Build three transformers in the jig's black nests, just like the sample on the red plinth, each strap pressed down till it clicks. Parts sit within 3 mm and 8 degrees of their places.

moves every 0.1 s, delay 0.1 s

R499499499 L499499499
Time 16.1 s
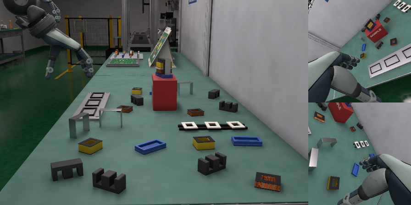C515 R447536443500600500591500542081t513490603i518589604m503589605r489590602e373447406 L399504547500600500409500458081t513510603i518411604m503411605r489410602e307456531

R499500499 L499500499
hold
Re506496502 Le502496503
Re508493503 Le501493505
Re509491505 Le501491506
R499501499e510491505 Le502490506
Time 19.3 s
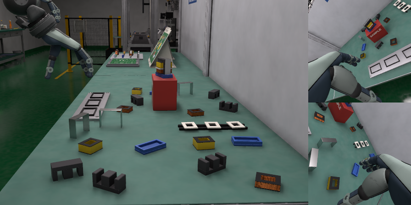C515 R447536443500600500591500542081t513490603i518589604m503589605r489590602e392428415 L398504547500600500409500458081t513510603i520411604m505411605r490458586e311432542

hold
Lr500501494
Lr500500496
hold
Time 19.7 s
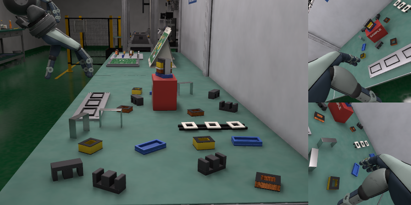C515 R447536443500600500591500542081t513490603i518589604m503589605r489590602e392428415 L398504547500600500409500458081t513511603i520411604m505411605r491467558e311432542

Ri501500500r500487501
Ri502500500m501500500r500463494
Rm502500500r502447471
Rr502459456
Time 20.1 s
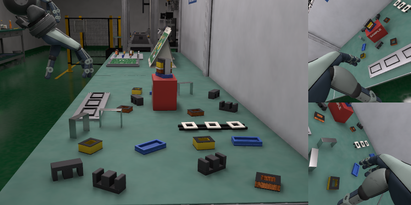C515 R447536443500600500591500542081t513490603i519589604m504589605r489564601e392428415 L398504547500600500409500458081t513511603i520411604m505411605r491467556e311432542

Rr502483463
Rr501497482
Rr500499494
Rr500499496
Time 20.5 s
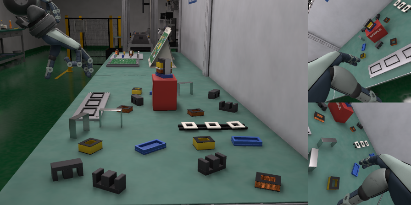C515 R447536443500600500591500542081t513489603i520589604m505589605r492534559e392428415 L398504547500600500409500458081t513511603i520411604m505411605r491467556e311432542

Rr500500497 B502501497
B507503491
R500500499 B514506482
B521509474
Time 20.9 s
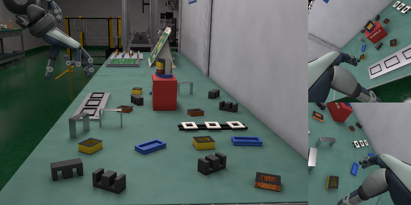C515 R448536442500600500591500541081t513489603i520589604m505589605r492534555e393428415 L401503546500600500409500459081t513511603i520411604m505411605r491467556e313432543

B528512466
B534514458
B539515451
B543516446
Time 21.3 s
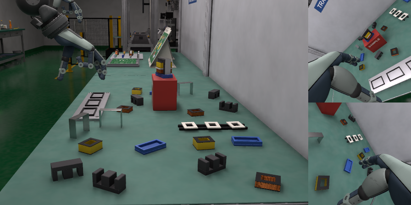C515 R458536437500600500595500531081t513489603i520589604m505589605r492534555e399428416 L423504546500600500405500469081t513511603i520411604m505411605r491467556e332432551

B547518441
B551520436
B555520432
B557521430
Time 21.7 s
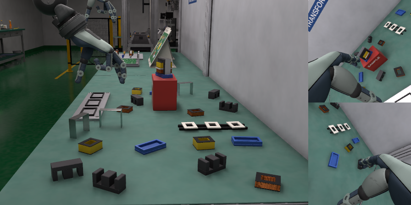C515 R472536426500600500599500514081t513489603i520589604m505589605r492534555e410428416 L456503539500600500401500486081t513511603i520411604m505411605r491467556e366432560

B558521428
B558522427
B558521428
B557521429
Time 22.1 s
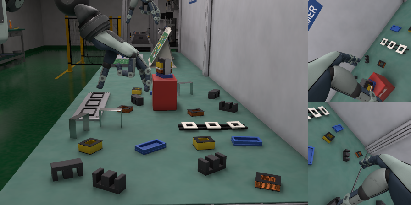C515 R487536410500600500600500493081t513489603i520589604m505589605r492534555e423428413 L495504524500600500400500507081t513511603i520411604m505411605r491467556e410432563

B555521431
B552520434
B549519438
B545517444
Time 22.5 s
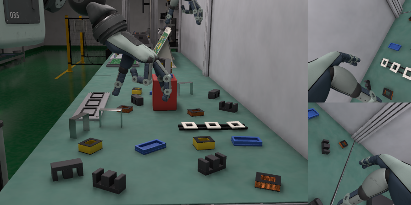C515 R496536392500600500596500473081t513489603i520589604m505589605r492534555e435428407 L527504502500600500404500527081t513511603i520411604m505411605r491467556e452432557

B541516449
B535514456
B530512463
B524510470
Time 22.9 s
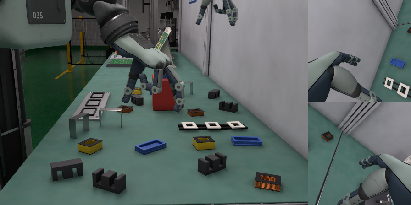C515 R501536378500600500592500460081t513489603i520589604m505589605r492534555e443428402 L547504483500600500408500540081t513511603i520411604m505411605r491467556e482432548

B517507478
B510504487
hold
hold
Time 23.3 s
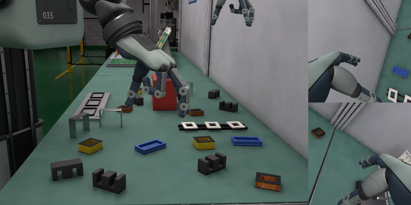C515 R503536372500600500589500455081t513489603i520589604m505589605r492534555e446427399 L554504474500600500411500545081t513511603i520411604m505411605r491467556e496432542

hold
hold
hold
hold
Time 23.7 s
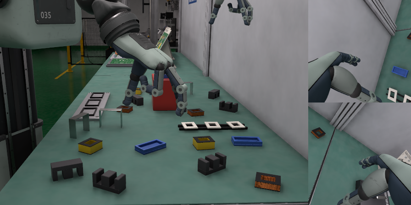C515 R502536373500600500589500455081t513489603i520589604m505589605r492534555e446428399 L553503475500600500411500545081t513511603i520411604m505411605r491467556e496432541

hold
hold
hold
hold
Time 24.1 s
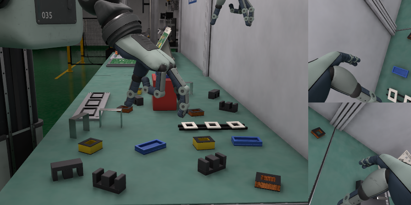C515 R502536372500600500589500455081t513489603i520589604m505589605r492534555e446428399 L554504475500600500411500545081t513511603i520411604m505411605r491467556e496432541

R500500501 L499500499i500502501
R504505507500497500500 L503506495500503500500t500497501i500506501m500504500
R510510514500492500500 L507513489500506500500t500493501i500510501m500507500
R516516520500487500500 L512521484500510500500t500490501i500511500m500510500
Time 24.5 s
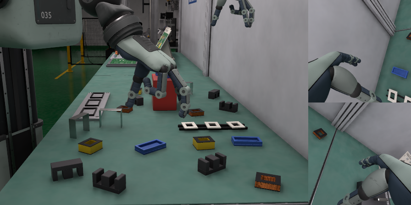C515 R503537375500600500590500457081t513489603i520589604m505589605r492534555e447428399 L554505473500600500412500548081t513509604i520416605m505413605r491467556e497433541

R520520525500483500500 L516528479500514500500t500494501i500504500m500510500
R522522528500480500500 L519537475500519500500t500495500i500503500m500505500
R522522528500478499500 L519544473500523499500t500496500m500504500
R521521529500478499500 L516550476499526499500t500497500
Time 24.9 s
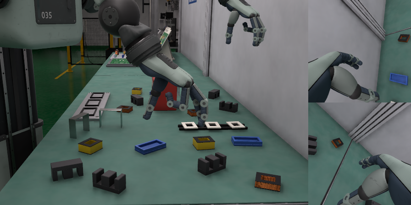C515 R512546385499600500598501482081t513489603i520589604m505589605r492534555e454435398 L562519464499600501425499566065t513500605i520423606m505423605r491467556e505439534

R520520529500478499500 L511553481499527500500m500502500
R520519529500478500500 L506555490499527500500t500491500i500505500m500505499r500499498
R520519529501478500500 L502558496499528499500t500501500i500499500m500501500r500499500
R520520529501478500500 L499559499499527499500t500494500i500503500m500503500r500500499
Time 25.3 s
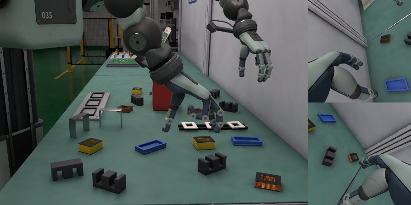C515 R521555397500600499599500514081t513489603i520589604m505589605r492534555e461445398 L567541458499600500456499590056t513495605i520426606m505427605r491466555e516453525

R520521529500478500500 L498558499500526500500t500503500i500498500m500497501r500500501
R521522529500479499500 L499554499500523500500
R521523529500480499500 L499549499500520500500
R517523525500483500500 L499541500500515500500
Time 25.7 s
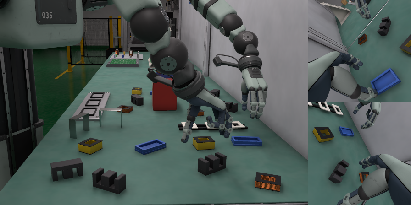C515 R531564410500600500590500544081t513489603i520589604m505589605r492534555e467458400 L567566457500600500491500600059t513496605i520425606m505425606r491466555e522471517

R512522520500486500500 L498532500499511499500
R506519511501492499500 L498522500
R500514503 L498513500
R498506499 L498505500500500500500
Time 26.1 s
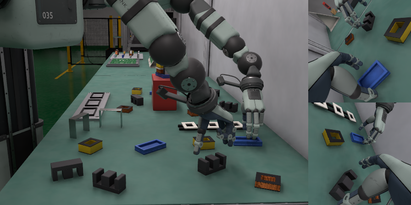C515 R536573417500600500581500558081t513489603i520589604m505589605r492534555e471471402 L567578457500600500504500600060t513497605i520425606m505424606r491466556e522486512

R498501499500500500500
hold
hold
hold
hold
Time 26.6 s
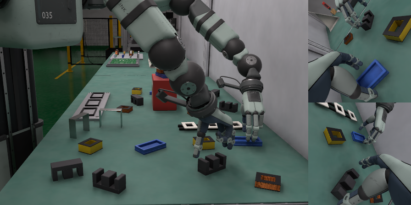C515 R535574417500600500581500558081t513489603i520589604m505589605r492534555e471473402 L567579457500600500504500600060t513497605i520425606m505424606r491466556e522488511

L497498499
R497498500 L497497499
hold
hold
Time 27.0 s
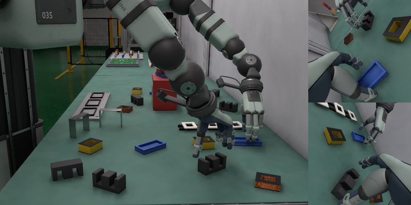C515 R535574417500600500581500558081t513489603i520589604m505589605r492534555e471473402 L567579457500600500504500600060t513497605i520425606m505424606r491466556e522487511

hold
R500508499t500503501i500494501m500497500 L498505499t500499500i500502500m500503500
R501517498t500507501i500490501m500493500 L497510499t500495500i500506500m500507500
R500517497t500510501i500488501m500490500 L497510499t500492500i500509500m500510500
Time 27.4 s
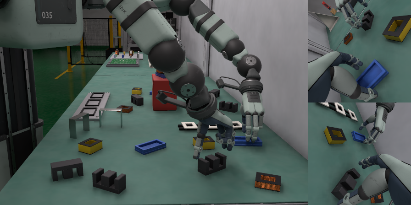C515 R535576417500600500581500558081t513491604i520585605m505588605r492534555e472474401 L567581457500600500504500600059t513497605i520426606m505426606r491466556e522488511

R500510498t500511500i500489500m500489500 L498506499t500490500i500511500m500511500
R499504499t500510500i500496500m500489500 Lt500491500i500511500m500511500
Rt500503500i500496500m500495500 Lt500491500i500505500m500506500
Rt500499500i500501500m500495500 Lt500499500i500502500
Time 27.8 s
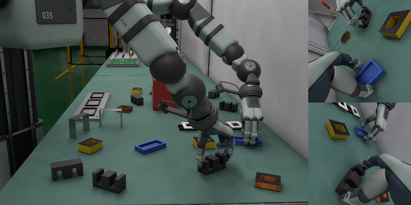C515 R536580416500600500581500558062t513501604i520575605m505575605r492534555e472479401 L567583457500600500504500600037t513487605i520438606m505438606r491466556e522491510

Rt500511501i500496500m500497500 Lt500493499i500504499m500504498r500500499
R498499500t501521500i500492500m500493499r500500498 Lt501485497i499509498m500508497r500500497
R498497499t501529498i499488500m500490499 L498497499t502477494i499512497m500511496
R498493500t501527498m500489499r500500497 L498493499
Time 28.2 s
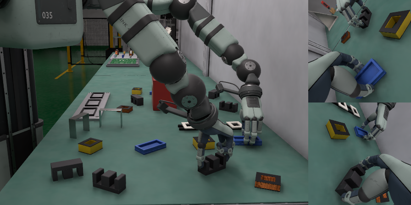C515 R536580416500600500581500558060t513502605i520575605m505575605r492534554e472479401 L567583457500600500504500600035t513486605i520439605m505439605r491466554e522491510

R498488500i499488500 L497489500500499500500t502476494i499514497m499513496r500500498
R496479502t501525498i499487500m500488498r500500498 L490482501500496500500r500500498
R493472503r500500498 L479478500500493500500r500500498
R489469504e495471498 L463480499500488499500e501466522
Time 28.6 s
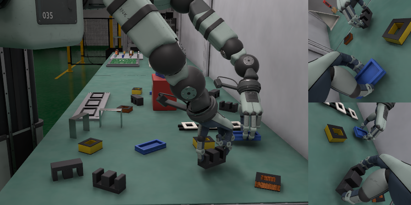C515 R535575416500600500581500558060t513503605i520575606m505575605r492534552e472475401 L565578457500600500500500600034t513486605i520440605m505440605r491466551e522486512

R485471506r500500498e493471496 L449487498501485500500t501476494i499513497r500499498e498471525
R483473507e493472499 L440493498501482500500
R483475508r500501498e493474503 L436497499500480500500
R482476509 L434499499500479500500r500499498
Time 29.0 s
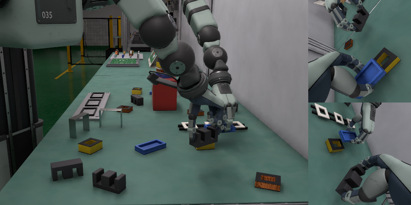C515 R530563419500600500581500558060t513503605i520575606m505575605r492534550e469461401 L544574456500600500477500597034t513486605i520440605m505440605r491465549e521473522

R482476509 L436499499500480501500
R481476509t502525497r500501499 L443500499500483500500
R482477509 L452503500500487500500
R483479508 L464506499500491500500
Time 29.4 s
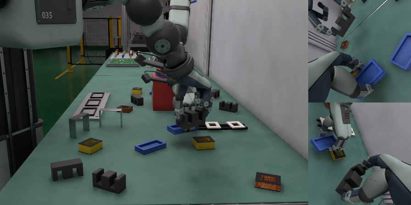C515 R522554423500600500581500558060t513503605i520575606m505575605r492535548e465450404 L519574456500600500452500588034t513486605i520440605m505440605r491464548e521471524

R486482506r500501499 L475508499500494500500
R491489503 L487506499
R496495501
hold
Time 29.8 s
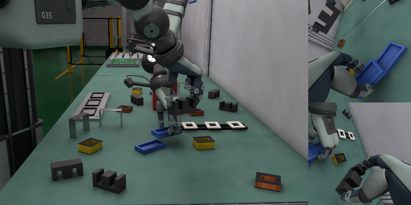C515 R518548425500600500581500558059t513503604i520575606m505575605r492536547e461442406 L511577455500600500446500584034t513486605i520440605m505440605r491464548e522475519

hold
hold
hold
B499500502
B498500508
